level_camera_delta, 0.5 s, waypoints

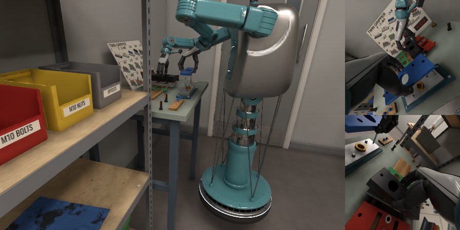R -51 284 1376, -1 100 1, -40 0 -92, 51, tips 16 14 125, 24 79 125, 7 79 126. L 99 224 1242, 0 100 0, 96 0 -29, 51, tips 15 -14 124, 21 -79 125, 4 -80 125. Base. Camera 1210, 1 37 93, 100 -3 0

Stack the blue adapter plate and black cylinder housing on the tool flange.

R500497500500500500485t501521497i499490499m500490498 L502509500497499498485t501481497i499512498m500507499 B500500500
